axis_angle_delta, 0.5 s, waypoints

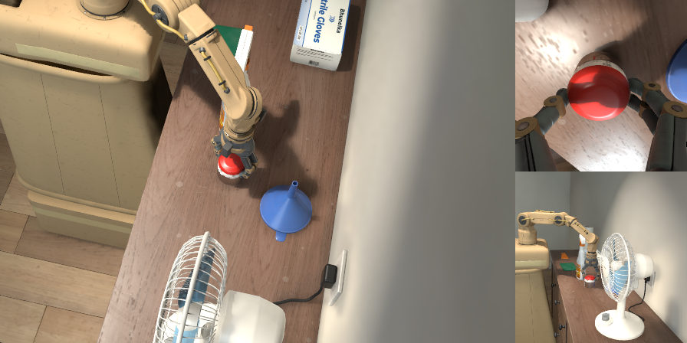R 404 -243 54, 0 0 -100, 91 -41 0, 53, tips 0 -37 122, 10 31 123, -10 31 123. Camera 446 -944 1294, 1 49 -87, 98 19 11

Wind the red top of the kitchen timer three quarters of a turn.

position: -0.3 -0.2 -0.8; rotation: 0.00 0.00 -1.00 52.8; gripper: 3.9; thumb: 0.0 3.4 -1.0; index: 0.0 -2.9 -0.8; middle: 0.0 -2.8 -0.8
